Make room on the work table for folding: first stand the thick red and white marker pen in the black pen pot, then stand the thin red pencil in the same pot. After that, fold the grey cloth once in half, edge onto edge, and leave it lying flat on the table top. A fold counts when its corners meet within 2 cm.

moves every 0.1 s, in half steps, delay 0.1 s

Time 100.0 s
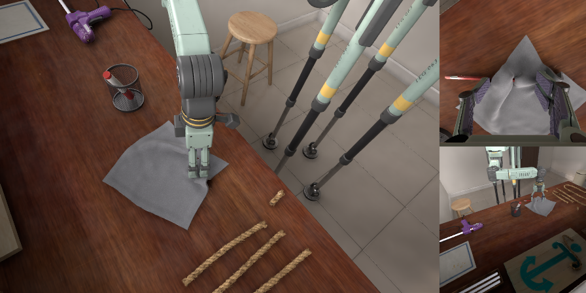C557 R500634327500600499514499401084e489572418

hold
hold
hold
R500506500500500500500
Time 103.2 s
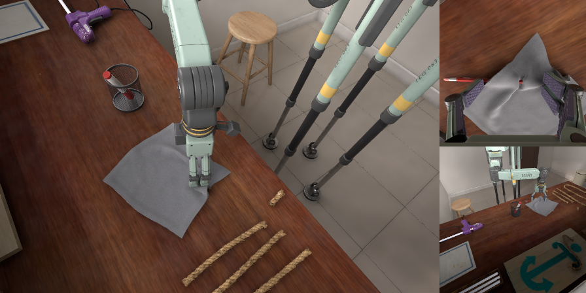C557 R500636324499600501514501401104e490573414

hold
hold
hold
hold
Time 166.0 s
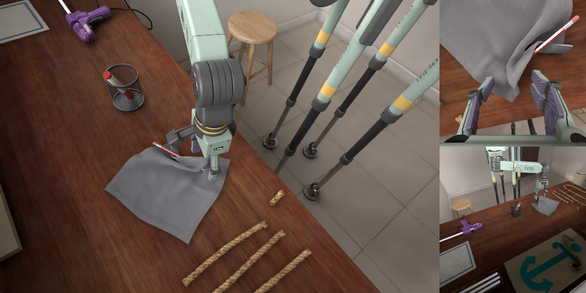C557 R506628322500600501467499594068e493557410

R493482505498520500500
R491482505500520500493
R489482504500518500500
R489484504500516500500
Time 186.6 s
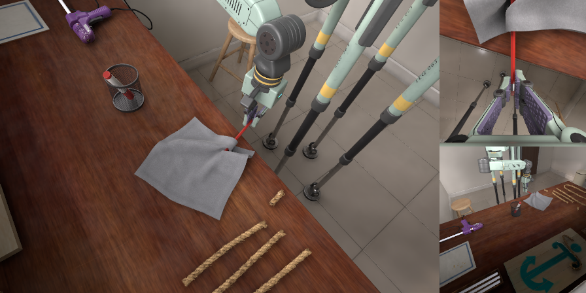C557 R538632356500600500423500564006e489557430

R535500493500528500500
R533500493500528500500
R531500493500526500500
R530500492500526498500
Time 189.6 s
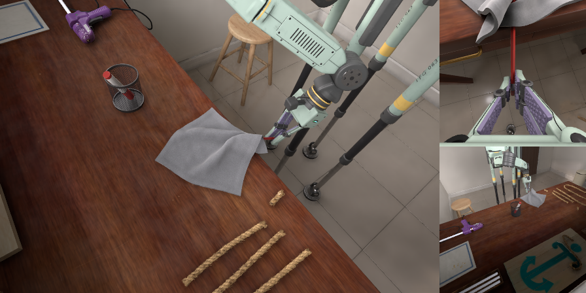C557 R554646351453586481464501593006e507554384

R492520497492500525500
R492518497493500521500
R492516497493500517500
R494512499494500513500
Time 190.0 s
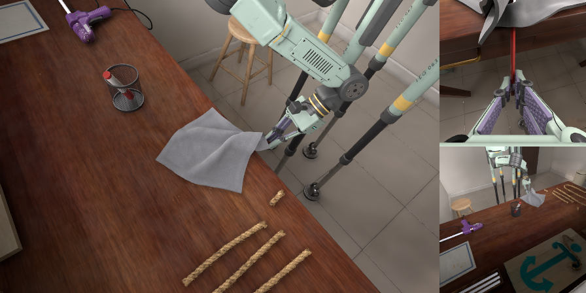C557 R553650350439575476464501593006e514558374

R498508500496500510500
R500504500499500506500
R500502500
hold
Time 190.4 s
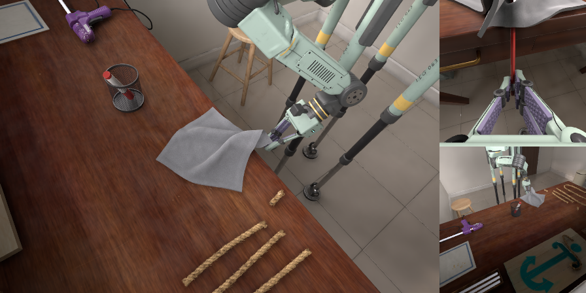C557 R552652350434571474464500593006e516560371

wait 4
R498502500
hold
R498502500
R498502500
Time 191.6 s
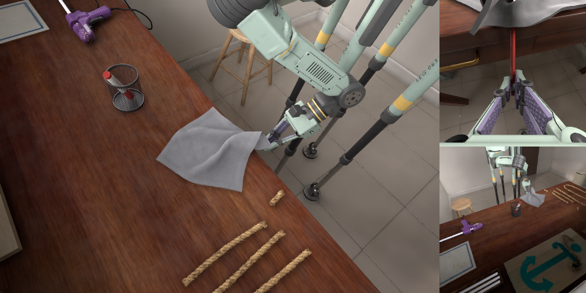C557 R551652350434571474464500593006e516560372

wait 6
R502502500
R502504500
R504506501
R506508503
R508510503
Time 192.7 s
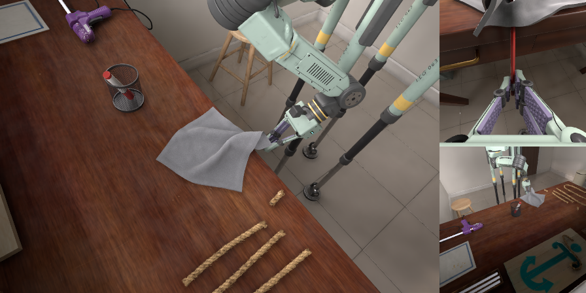C557 R552653350434571474464501593006e517562371

R508510503
R508508503
R508508503
R508508501
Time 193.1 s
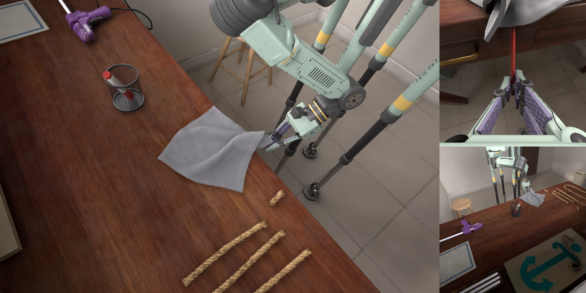C557 R554655351434571474464500593006e518564369

R508508501
R508508503
R510508504
R510508504
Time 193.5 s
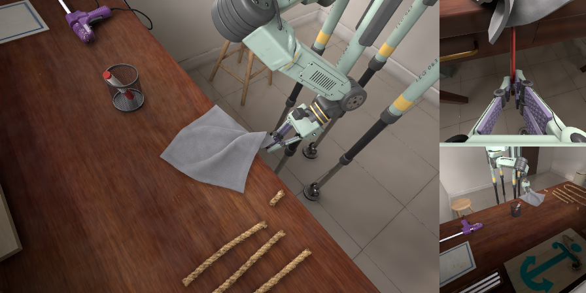C557 R555657352434571474464500593006e519566367

R508506503
R506506503
R504506503
hold
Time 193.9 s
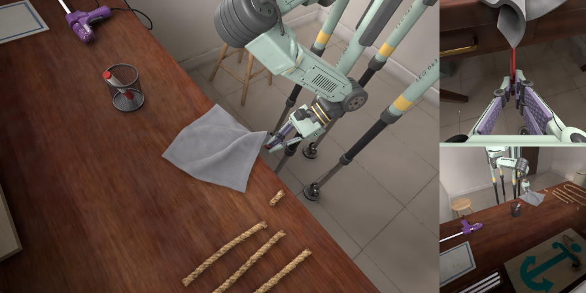C557 R557658352434571474464501593006e520568366

hold
hold
hold
hold
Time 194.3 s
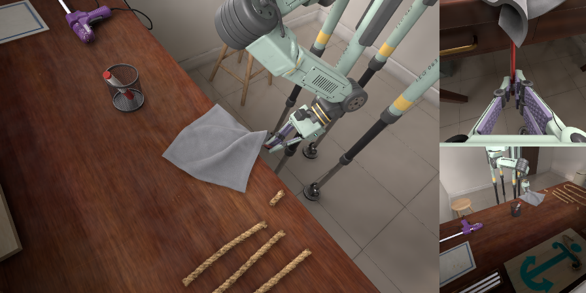C557 R557658352434570474464500593006e521568366

hold
R502502500
R502504500
R504506501
R506508503
R506508503
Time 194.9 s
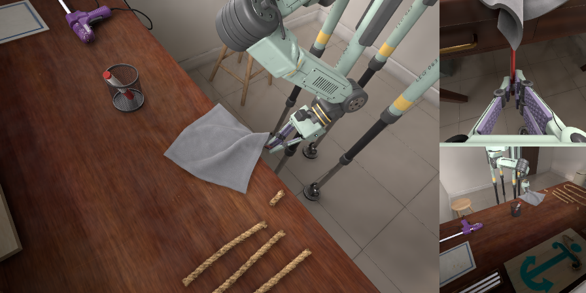C557 R558659353434570474464500593006e521569365

R504508503
R504508501
R506508501
R506506503
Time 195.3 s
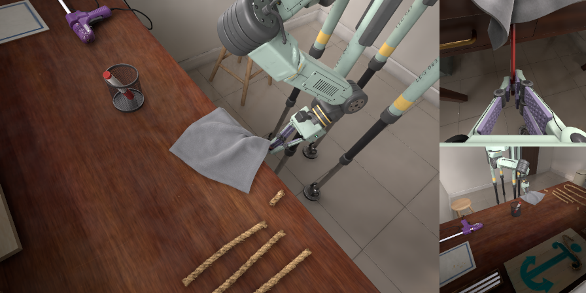C557 R559661353434571474464501593006e522571364

R504504503
hold
R502502500
hold
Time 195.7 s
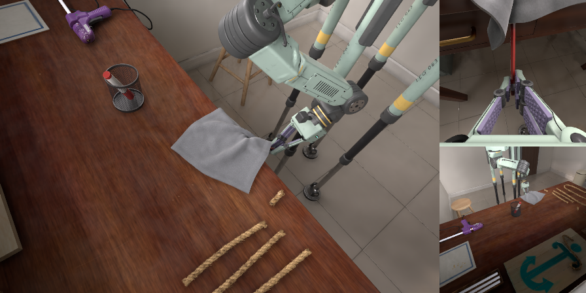C557 R560662353434571474464500593006e523572364

R500500500
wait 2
R504496501
R508492503
R509486505
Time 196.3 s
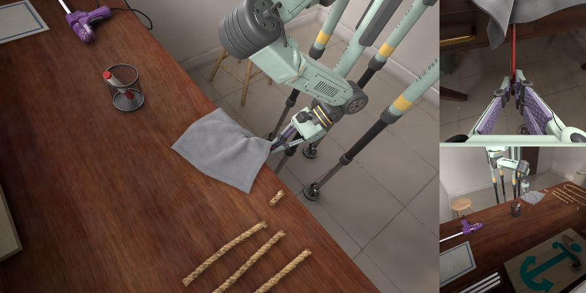C557 R560661354434571474464500593006e523572364

R510482504
R504480501
R496480499500502502500
R486480496
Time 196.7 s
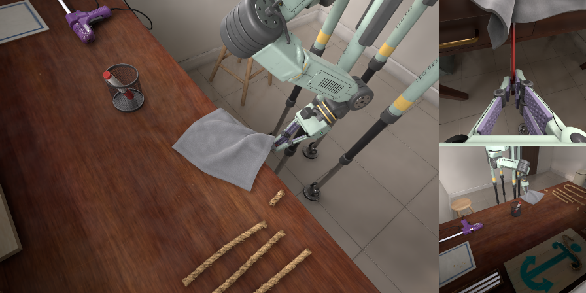C557 R561657354434571474464500593006e523570364

R479482491500500502500
R475484490499500504500
R475486490497500504500
R474488488497500508500
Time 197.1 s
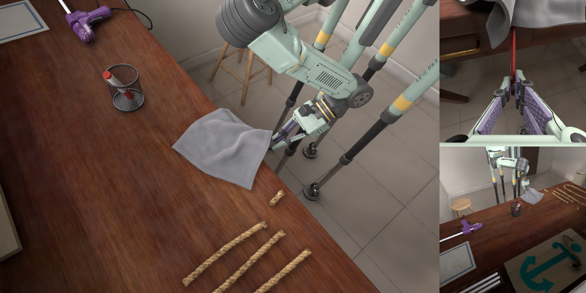C557 R557654352433569474464500593006e520565367

R472490487496500512500e504482501
R474492486496500512500
R476494486494500513500
R478500488493500517500
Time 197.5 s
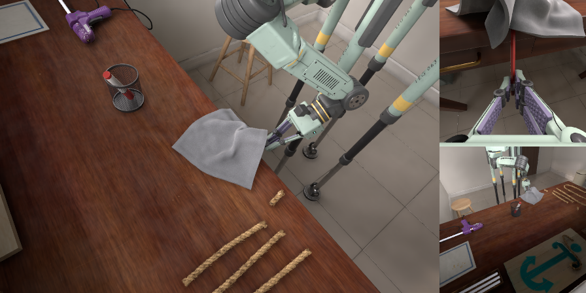C557 R551651349428563472464500593006e521563367

R483508491493500519500
R487514492493500517500
R491516495494500515500
R493514495496500512500
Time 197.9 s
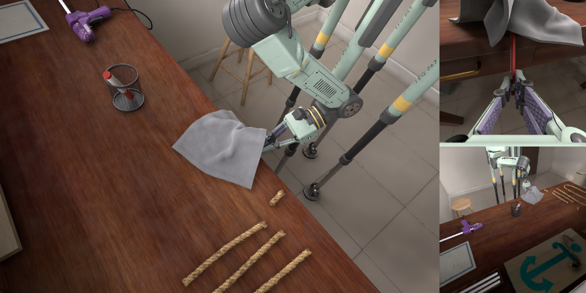C557 R547653347420552469464501593006e526567362

R496512497497500508500
hold
R500502500
hold
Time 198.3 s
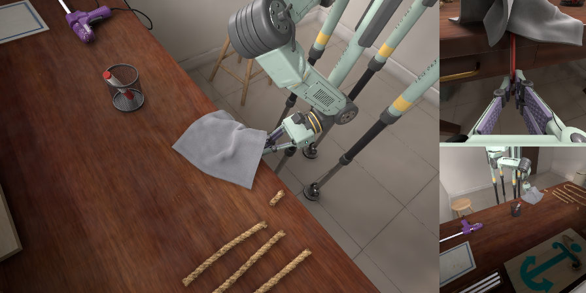C557 R547655347418547468464501593006e527570361

hold
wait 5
R500502500
R498502500
R498502500
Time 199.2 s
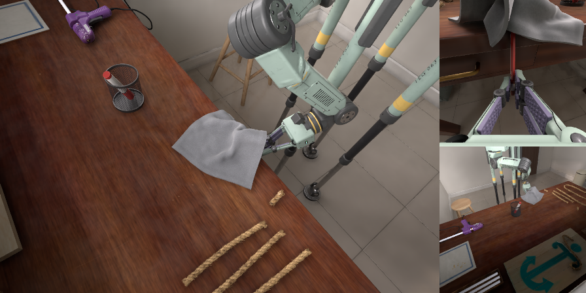C557 R547656347418547468464501593006e527570361

R498502500
R498502500
hold
R498502498
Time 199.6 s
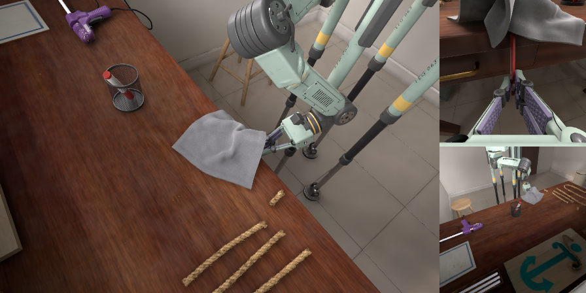C557 R546656347418547468464501593006e527570361

R496502497
R500500500
hold
hold
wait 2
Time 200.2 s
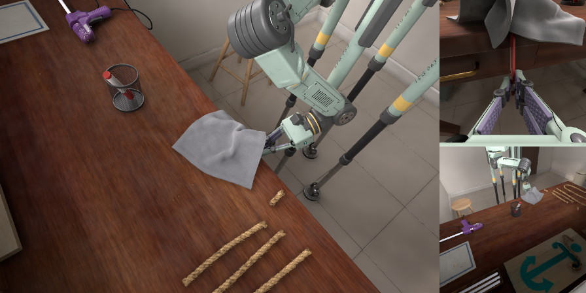C557 R546656347418547468464501593006e527570361

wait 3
R500502500
R502506500
R502508500
R504510501
R504510501
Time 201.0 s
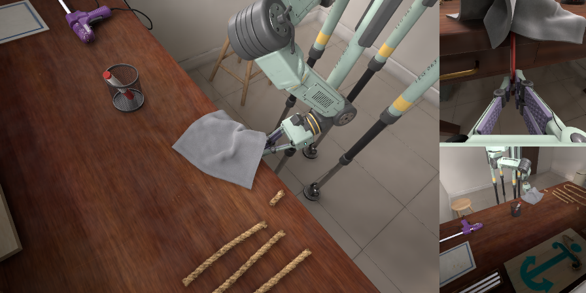C557 R546657347418547468464501593006e528571361

R504510503
R504512503
R504512501
R504510501
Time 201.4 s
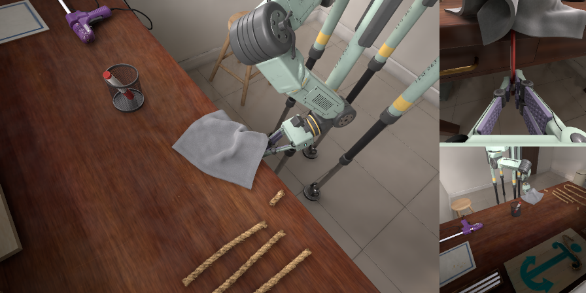C557 R548660347418547468464501593006e529574360

R504510501
R504510501
R504512501
R504512501
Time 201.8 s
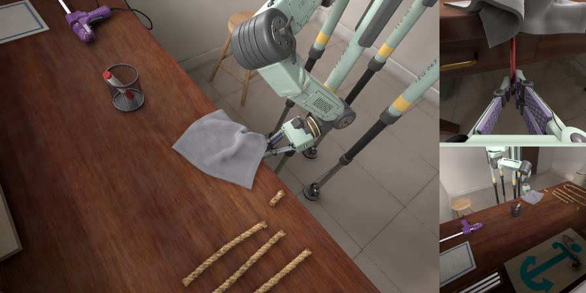C557 R549662348417547468464501593006e530576359

R504510501
R502508500
R500506500502498498500
hold
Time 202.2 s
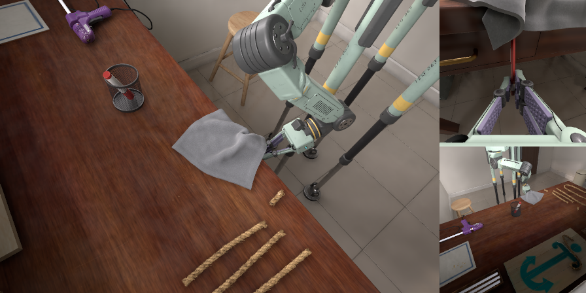C557 R549663348417547468464501593006e530578359

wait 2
R500502500
R500504500
R500506500
R500508500
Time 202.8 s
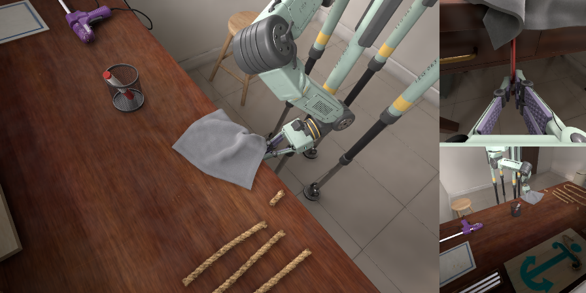C557 R549664348418547468464500593006e531578358

R502508498
R502508498e495510503
R500506500
R500504500
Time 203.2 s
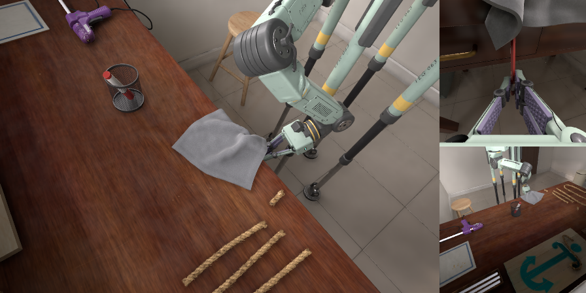C557 R550665348418547468464500593006e530580359

hold
hold
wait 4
R502504500503500496500
R502506500
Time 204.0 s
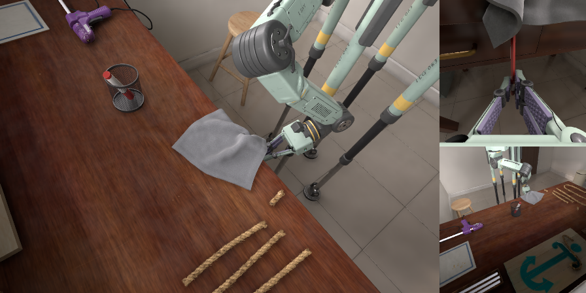C557 R550666348418547468464500593006e530580359

R502506500503500496500
R504508501501500494500
R504508501501500494500
R504508503503500494500
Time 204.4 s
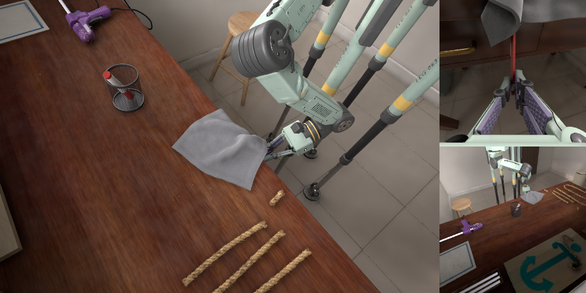C557 R551667348419549468464501593006e530581359

R504508503
R506510503503500494500
hold
R502504500503500496500
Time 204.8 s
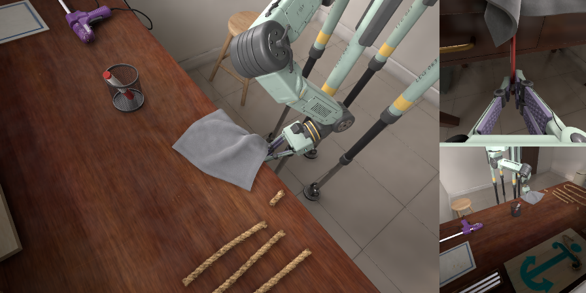C557 R552668348420552469464500593006e529581359

hold
R500502500500500498500
hold
hold
hold
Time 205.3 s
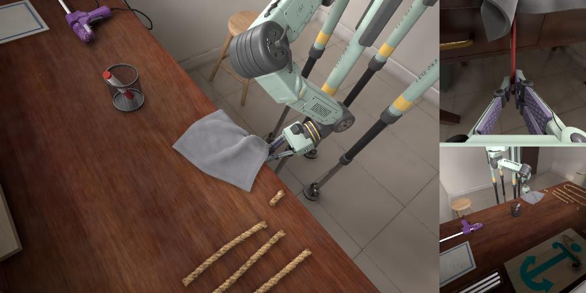C557 R552669348421553470464500593006e529581359

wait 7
R500504500
R502508500
R502510500
R502508502500500498500
R504506503
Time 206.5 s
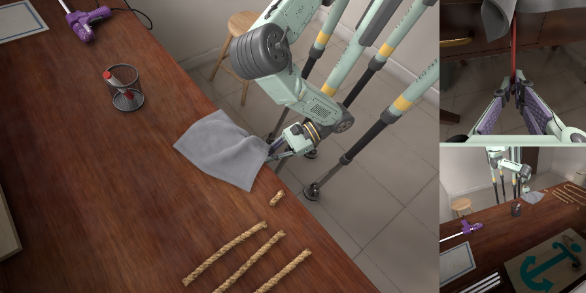C557 R552670348421553470464500593006e530583359

R504506501
R504508501500500498500
R502508500
hold
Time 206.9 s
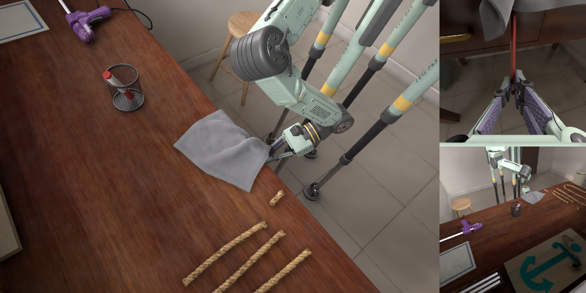C557 R553672349421554470464500593006e530584359

hold
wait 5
R504498503
R510494504500498498500
R513492506503498496500
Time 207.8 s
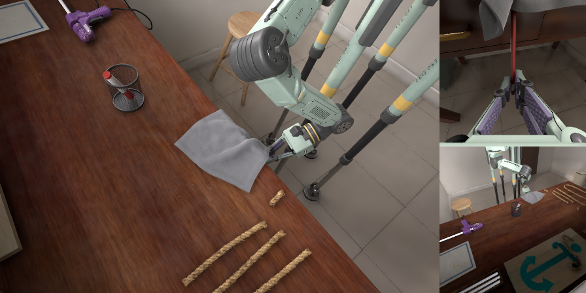C557 R554672349422554470464501593006e530584359

R513488506503500496500
R510484504
R504480501501500496500
R496476499
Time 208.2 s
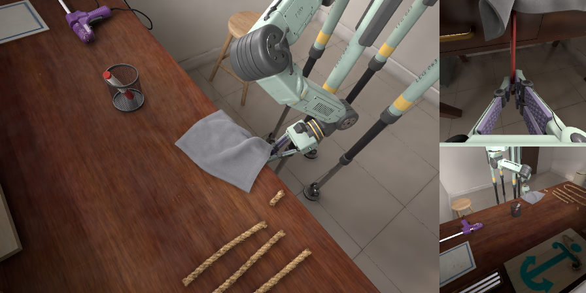C557 R556669350423556470464500593006e529582360

R492474499502500498500
R490474496502500498500
R490474496501500496500
R489474494
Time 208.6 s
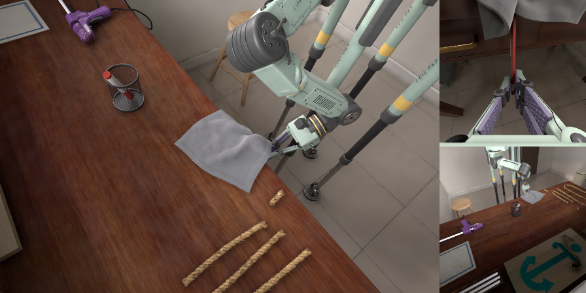C557 R554663350425559470463500593006e525576362

R487476494
R487476494
R484476496
R483480495502500498500
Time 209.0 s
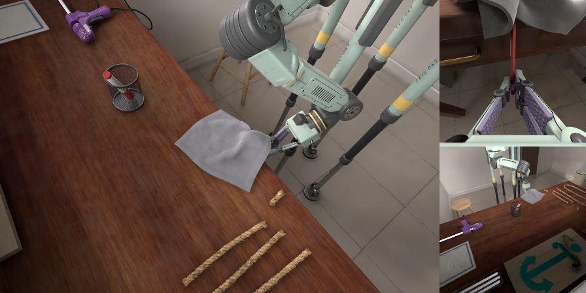C557 R552658348425559470463501593006e522571365

R481484493
R481488491500500500500
R483492493
R486496496
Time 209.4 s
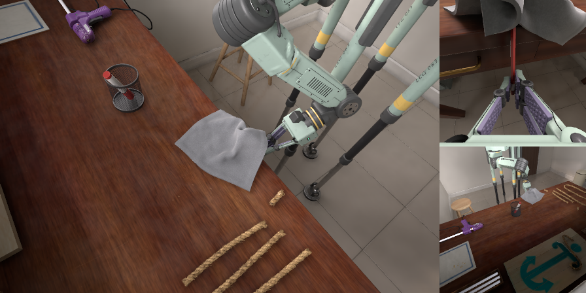C557 R548654347426560471463500593006e518566368

R490498496
hold
hold
hold
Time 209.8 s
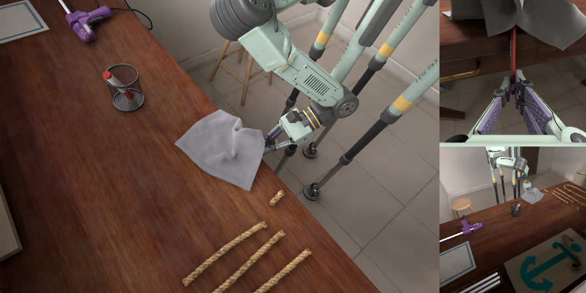C557 R546654346426560471463500593006e518565369

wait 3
R500502500
R500504500
R502506500500500502500
R504508503
R504508503498500502500
